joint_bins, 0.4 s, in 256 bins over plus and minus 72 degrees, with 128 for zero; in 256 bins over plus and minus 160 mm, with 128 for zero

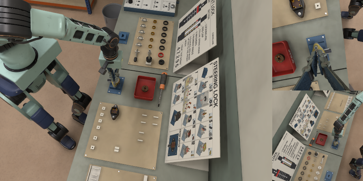R joints 16 46 54 122 -57 44 -37, 388 190 889, 0 0 -100, -92 -39 0, 4. Torso joints 398. Base. Camera 762 -244 1768, -24 42 -87, 87 50 0

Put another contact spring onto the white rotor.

127 129 126 128 126 126 129 0 128 128 128 128
